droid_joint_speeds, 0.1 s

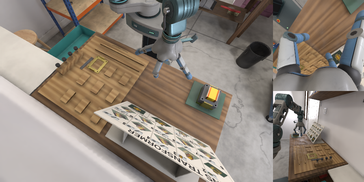R joints 48 -106 32 81 0 67 58, 407 259 146, 0 0 -100, 100 0 0, 82, tips 0 -51 157, 124 0 138, 0 51 158, -124 0 138. Torso joints 592. Base. Camera 758 335 617, -37 -21 -91, -51 86 1

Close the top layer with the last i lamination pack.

[0.55, -0.04, -0.35, 0.58, -0.01, -0.23, -0.48, 0.48, 0.000, 0.000, 0.000, 0.000, 0.000, 0.000, 0.000, 0.000, 0.000, 0.000, 0.000, 0.000, 0.000, 0.000, 0.000, 0.00]
